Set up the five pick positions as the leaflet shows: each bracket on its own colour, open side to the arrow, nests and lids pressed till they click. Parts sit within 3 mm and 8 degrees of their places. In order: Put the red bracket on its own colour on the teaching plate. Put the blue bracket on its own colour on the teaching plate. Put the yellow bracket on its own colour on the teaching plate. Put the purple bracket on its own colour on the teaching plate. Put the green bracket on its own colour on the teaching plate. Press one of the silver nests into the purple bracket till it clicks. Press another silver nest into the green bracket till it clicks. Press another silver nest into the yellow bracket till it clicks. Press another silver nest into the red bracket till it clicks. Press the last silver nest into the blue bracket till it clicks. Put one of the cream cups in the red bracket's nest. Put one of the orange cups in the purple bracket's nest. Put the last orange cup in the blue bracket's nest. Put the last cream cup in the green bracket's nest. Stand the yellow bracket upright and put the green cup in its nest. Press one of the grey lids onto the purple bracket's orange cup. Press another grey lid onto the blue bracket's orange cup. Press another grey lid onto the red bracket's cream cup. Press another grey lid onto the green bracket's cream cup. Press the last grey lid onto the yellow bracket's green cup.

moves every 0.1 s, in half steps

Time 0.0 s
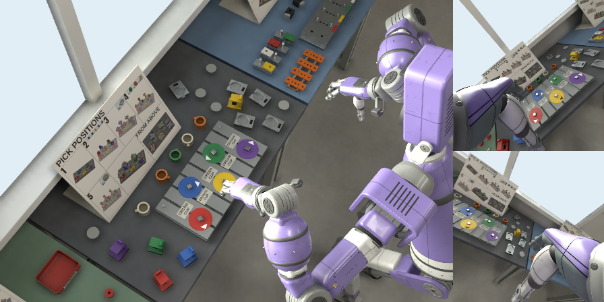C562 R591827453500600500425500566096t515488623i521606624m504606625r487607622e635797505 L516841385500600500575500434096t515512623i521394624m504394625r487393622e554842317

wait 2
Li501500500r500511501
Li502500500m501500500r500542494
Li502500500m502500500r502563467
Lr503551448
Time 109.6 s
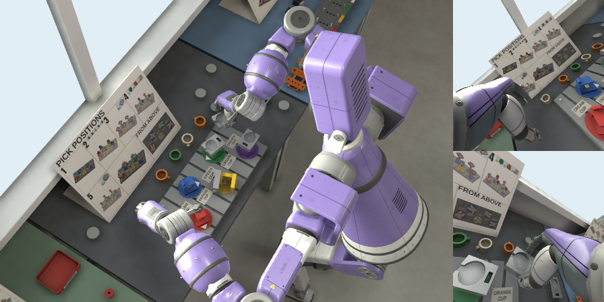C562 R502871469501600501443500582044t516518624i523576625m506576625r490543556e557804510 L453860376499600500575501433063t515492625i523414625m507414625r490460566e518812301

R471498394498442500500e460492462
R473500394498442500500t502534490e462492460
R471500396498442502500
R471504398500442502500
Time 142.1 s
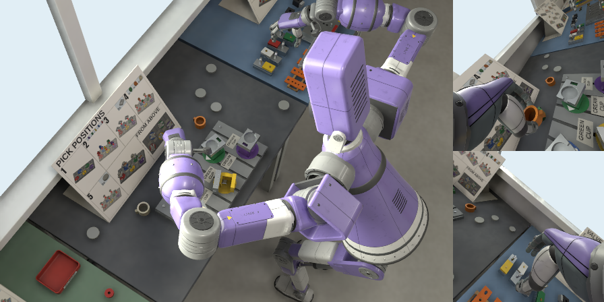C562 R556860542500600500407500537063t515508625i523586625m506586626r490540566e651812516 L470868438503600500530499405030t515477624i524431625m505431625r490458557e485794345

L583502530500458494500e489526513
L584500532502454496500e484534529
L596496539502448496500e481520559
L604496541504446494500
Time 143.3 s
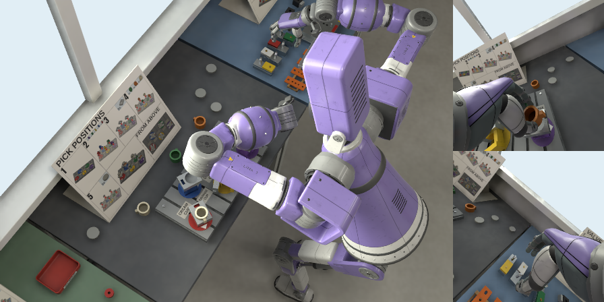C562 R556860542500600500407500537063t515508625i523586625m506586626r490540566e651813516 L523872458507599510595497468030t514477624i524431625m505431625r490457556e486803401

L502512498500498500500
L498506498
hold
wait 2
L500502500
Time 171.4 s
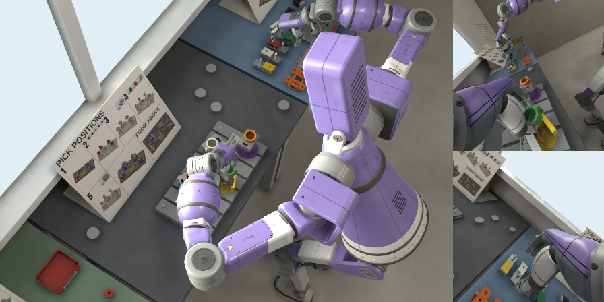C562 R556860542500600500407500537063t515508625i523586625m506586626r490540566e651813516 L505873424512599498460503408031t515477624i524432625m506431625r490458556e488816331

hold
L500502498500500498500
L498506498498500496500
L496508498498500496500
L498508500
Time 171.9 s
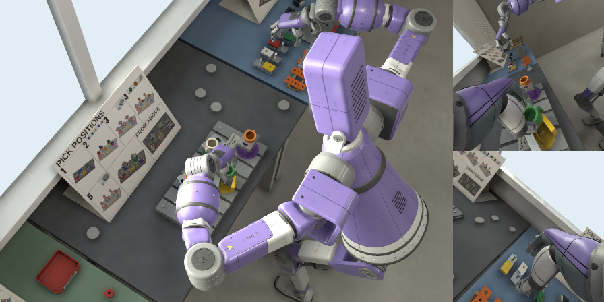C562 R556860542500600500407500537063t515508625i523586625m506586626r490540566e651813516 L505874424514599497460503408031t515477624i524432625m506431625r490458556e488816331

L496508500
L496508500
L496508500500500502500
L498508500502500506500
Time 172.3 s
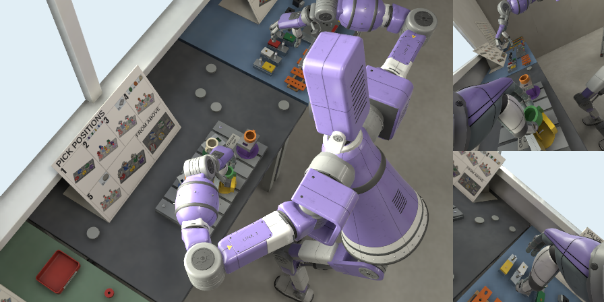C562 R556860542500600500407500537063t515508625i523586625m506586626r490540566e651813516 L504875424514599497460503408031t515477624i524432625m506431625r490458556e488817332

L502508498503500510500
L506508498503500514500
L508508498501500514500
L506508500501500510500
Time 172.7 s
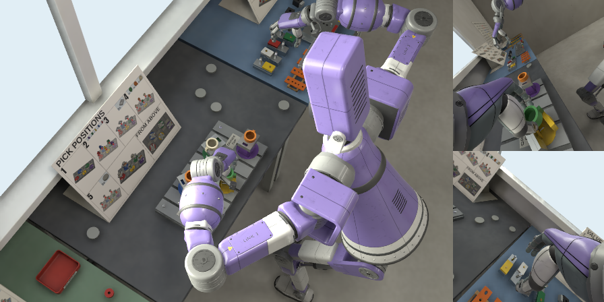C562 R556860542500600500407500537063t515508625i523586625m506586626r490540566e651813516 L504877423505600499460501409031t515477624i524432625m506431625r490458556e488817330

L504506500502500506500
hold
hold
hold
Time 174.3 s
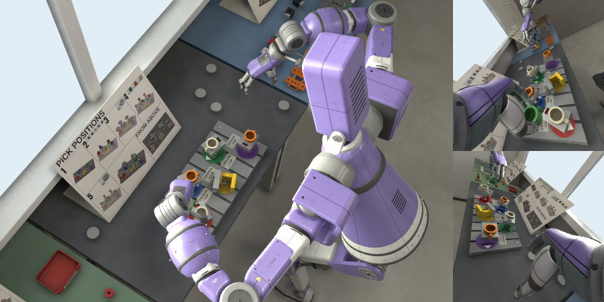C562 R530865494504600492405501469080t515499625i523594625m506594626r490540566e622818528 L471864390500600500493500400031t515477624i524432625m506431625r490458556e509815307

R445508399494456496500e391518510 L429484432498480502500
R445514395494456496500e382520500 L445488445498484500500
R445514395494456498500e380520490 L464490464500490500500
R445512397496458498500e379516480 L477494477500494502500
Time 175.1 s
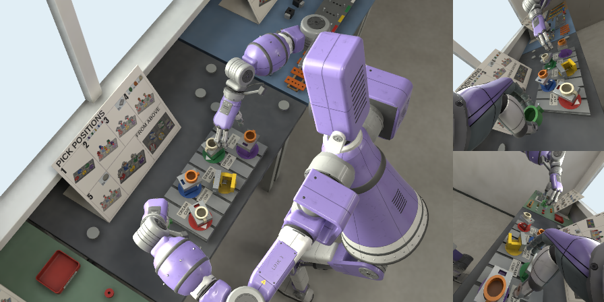C562 R506870451517598492444503417080t515499625i523594625m506594626r490540566e570826519 L456861376499600500506500400031t515477624i524432625m506431625r490458556e511814305

R447512397498458496500
R449512395498458496500
R457508412498464498500
R465504432500472498500
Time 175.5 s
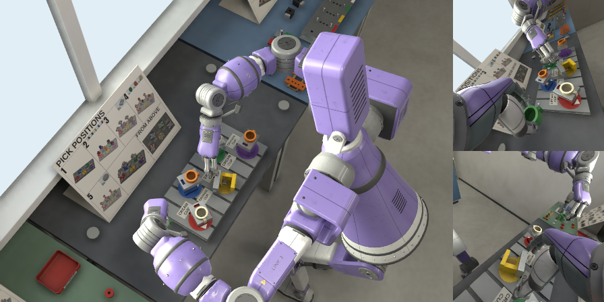C562 R496872430522597497472503404080t515499625i523594625m506594626r490540566e548828500 L456861376499600500506500400031t515477624i524432625m506431625r490458556e511814305

R475502451500480498500
R484502469500488500500
R491502484500494500500e487494481
R496502492500496502500
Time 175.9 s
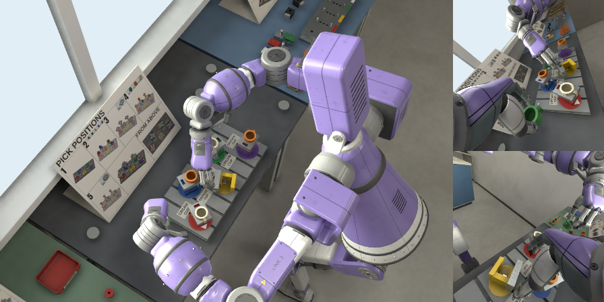C562 R492872422524597499482503402080t515499625i523594625m506594626r490540566e541828490 L456861376499600500506500400031t515477624i524432625m506431625r490458556e511814305

R498500496
R500500498500500500500
hold
hold
R502510500
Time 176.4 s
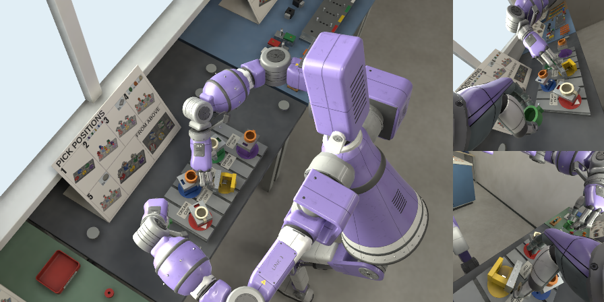C562 R492872422523597499483503401080t515499625i523594625m506594626r490540566e541828490 L456861376499600500506500400031t515477624i524432625m506431625r490458556e511814305

R506522498
R508532498500500498500
R510538501
R510542501
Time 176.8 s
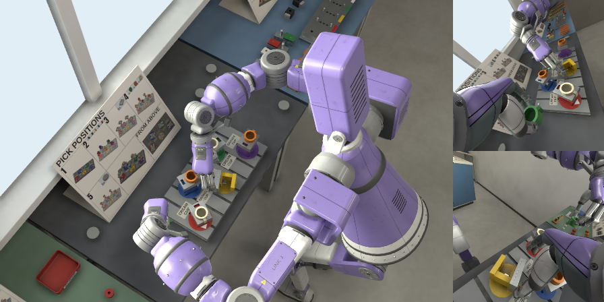C562 R493877422524597499483503402080t515499625i523594625m506594626r490540566e542832490 L456861376499600500506500400031t515477624i524432625m506431625r490458556e511814305

R510542501
R510534501
R508526500
R504516500
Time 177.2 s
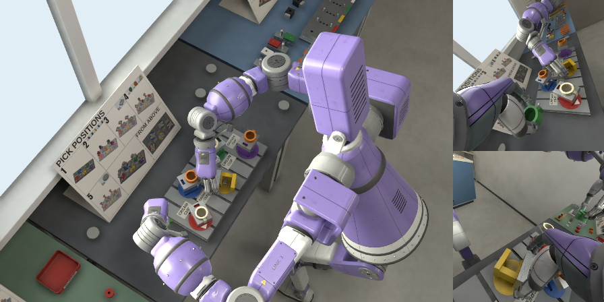C562 R496886422524597499483504401080t515499625i523594625m506594626r490540566e543836491 L456861376499600500506500400031t515477624i524432625m506431625r490458556e511814305

R502510498
hold
hold
hold
Rt500503500i500495500m500495500
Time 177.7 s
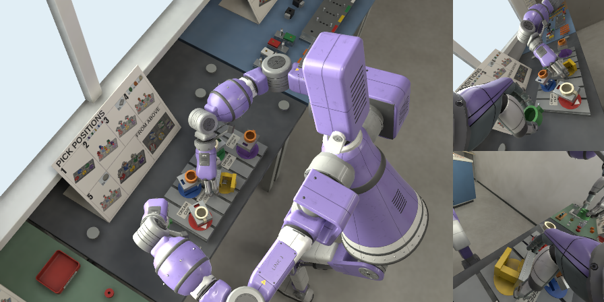C562 R496887422524597499483503401080t515499625i523594625m506594626r490540566e544837490 L456861376499600500506500400031t515477624i524432625m506431625r490458556e511814305

hold
Rt500503500
Rt500503500i500496500m500495500
Rt500503500i500495500m500495500
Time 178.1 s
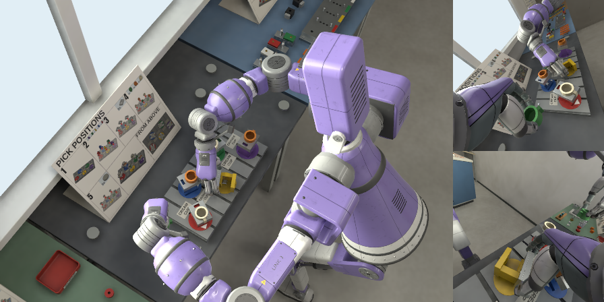C562 R496887422524597499483503401069t515503625i523588625m506587626r490540566e544837490 L456861376499600500506500400031t515477624i524432625m506431625r490458556e511814305

Rt500503500m500495500
Rt500503500i500495500m500495500
Rt500498500i500495500m500495500
Ri500495500m500499500
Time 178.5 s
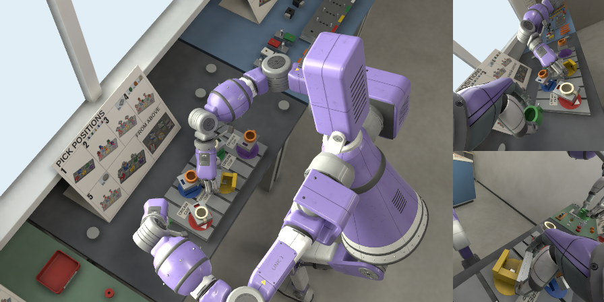C562 R496887421524597499483503401064t515503625i523582625m506582626r490540566e544837490 L456861376499600500506500400031t515477624i524432625m506431625r490458556e511814305

Rt500506500i500498500m500497499
Rt501521499i500492499m500491498r500500498
Rt502534496i499486498m500485496r500500497
Rt502535495i499483498m500484496
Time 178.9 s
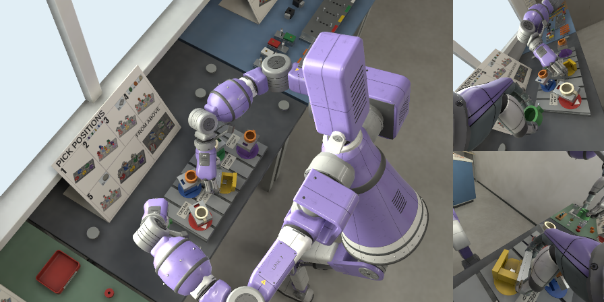C562 R496887422524597499483503401059t514507625i524582625m506580625r490540564e544837490 L456861376499600500506500400031t515477624i524432625m506431625r490458556e511814305

Rt503536494i498479497m500483496r500500497
Rm500483496r500500497
hold
Rr500500497
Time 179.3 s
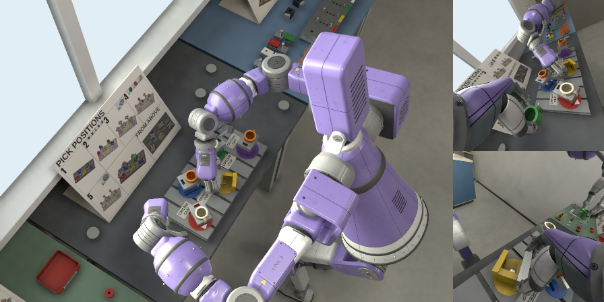C562 R496887421524597499483503401058t514507625i524581626m506580625r490540560e544837490 L456861376499600500506500400031t515477624i524432625m506431625r490458556e511814305

hold
hold
Rr500501498
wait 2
R500488500t504536493r500501499e498486502
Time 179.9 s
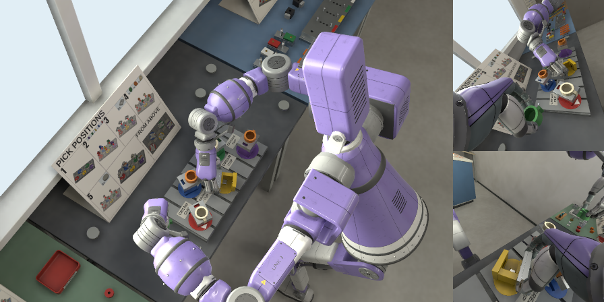C562 R496887422524597499483503401058t514507625i524581626m506580625r490541557e544837491 L456861376499600500506500400031t515477624i524432625m506431625r490458556e511814305

R498474500
R498454500
R500438500t504535494i497479496r500501499
R500418504
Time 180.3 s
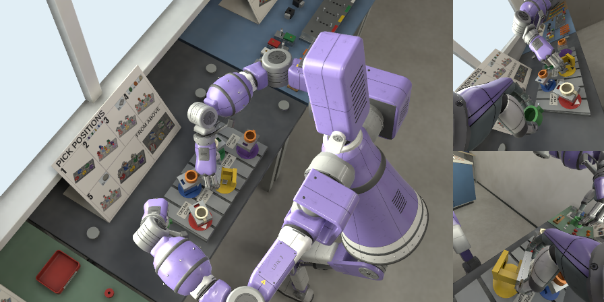C562 R496877422524597499483503402058t515507625i524581626m505580625r490543556e543832492 L456861376499600500506500400031t515477624i524432625m506431625r490458556e511814305

R503412510e499452514
R520422537498506498500e520458541
R539444568498512498500e548474571
R555464595498516500500e573488590
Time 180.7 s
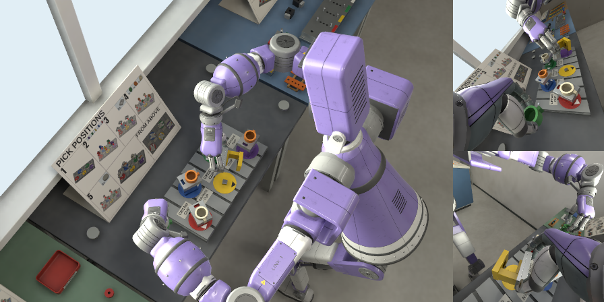C562 R501862432524597497477503403058t515507625i524581626m505580625r490543556e548824500 L456861376499600500506500400031t515477624i524432625m506431625r490458556e511814305

R561482605498516500500e588494589
R562488609498518498500
R561488607498518498500
R562490609498518498500
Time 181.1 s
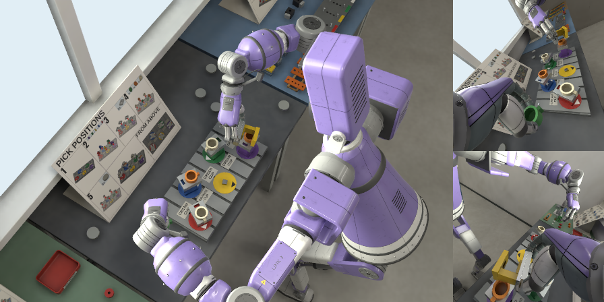C562 R514859455522597493465501406058t515507625i524581626m505580625r490543556e568823518 L456861376499600500506500400031t515477624i524432625m506431625r490458556e511814305

R566492610500516498500e615494554
R566492608500516498500e612490542
R563496603498516500500e609494530 Lt505467489i497519494m500515495r499499499
R561510601498516500500e605500519
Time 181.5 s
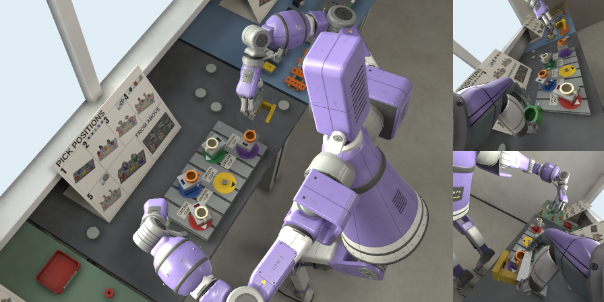C562 R528858477521597489453500412058t515507625i524581626m505580625r490543556e593822527 L456861376499600500506500400031t516478624i524432625m506432625r490457556e511814305

R555528589500514498500e592502511
R533558554500508498500e554512503
R511586519500504498500e518526497
R500596500e502530496 Lt502467488
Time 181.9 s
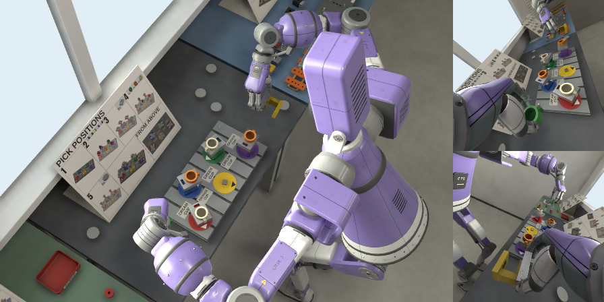C562 R534872487521597487448500414058t515507625i524581626m505580625r490543556e606825528 L456861376499600500506500400031t516478624i524432625m506432625r489457555e511814305

R500596498
R500582498
R498562498
R498542500
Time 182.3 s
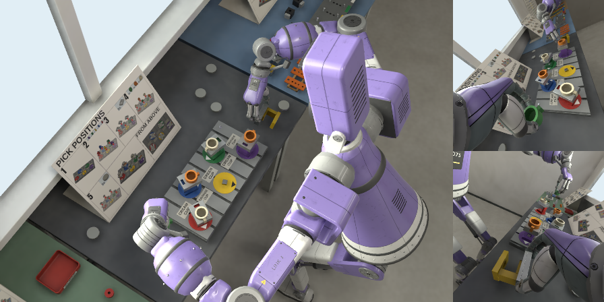C562 R534889486521597487448500414058t515507625i524581626m505580625r490543556e605832527 L456861376499600500506500400031t516478624i524432625m506432625r489457555e511814305

R500528500
R502514500
R502506500
R500500500
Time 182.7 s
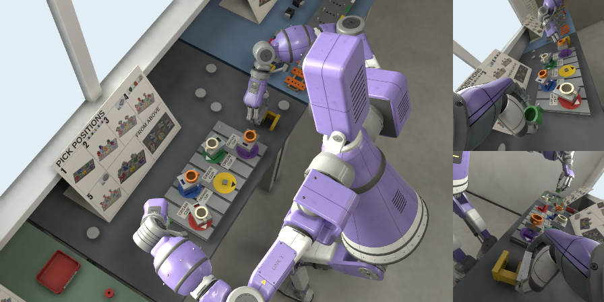C562 R534892487521597487448500414058t515507625i524581626m505580625r490543556e605833527 L456861376499600500506500400031t516478624i524432625m506432625r489457555e511814305

hold
hold
R498502500498500496500
R498506500498500492500 Lt501467489
R498508500499500490500
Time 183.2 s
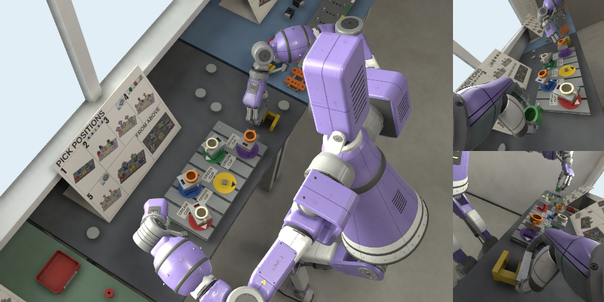C562 R534893486524596487448501414058t515507625i524581626m505580625r490543556e604834527 L456861376499600500506500400031t515478624i524432625m506432625r489457555e511814305

R498506502498500492500
R498502500498500494500
hold
hold
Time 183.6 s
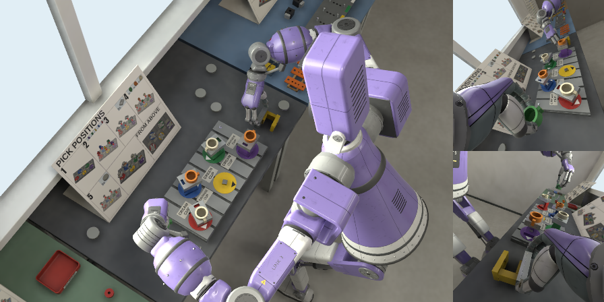C562 R534894487528595486448502414058t515507625i524581626m505580625r490543556e602835526 L456861376499600500506500400031t514478624i524432625m506431625r489457555e511814305

R500500500
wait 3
Rt501527496i498484497m501487497
Rt500509500i499495500m500496500 Lt504467489m500515494
Rt500499500i500501500m500501500
Rt501499500i500501500
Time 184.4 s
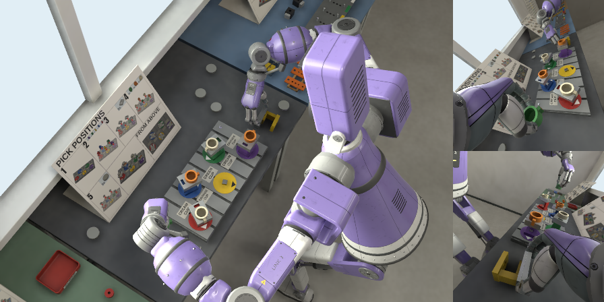C562 R534894487528595486448502414060t514506624i524582626m505580625r490543556e602835526 L456861376499600500506500400031t514478624i524432625m506432625r489457555e511814305

Rt501499500i500502500m500502500
R500500500t501498500i500502500m500503500
Rt501495500i500506500m500508500r500499502
Rt500492500i500510500m501513500r500499505
